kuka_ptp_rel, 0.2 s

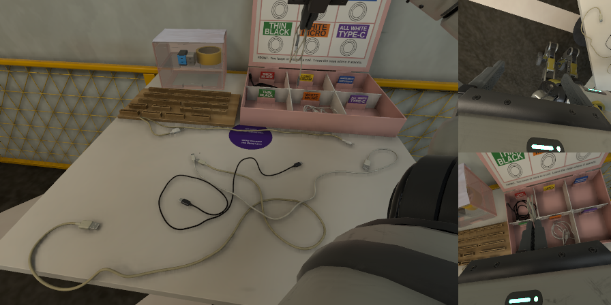R joints 150 82 -122 98 -113 95 54, 431 -559 248, 43 -46 -78, -73 -68 0, 3. L joints 19 147 14 91 152 -115 14, 234 330 412, 0 0 -100, 0 -100 0, 110. Torso joints 233. Base. Head -40 42. Camera 104 -54 362, 57 -48 -67, -64 -77 0

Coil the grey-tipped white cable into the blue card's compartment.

R: PTP_REL {A1 0.52, A2 4.48, A3 2.27, A4 -4.43, A5 -2.65, A6 -0.79, A7 -8.80}
R: GRIP(0.0)
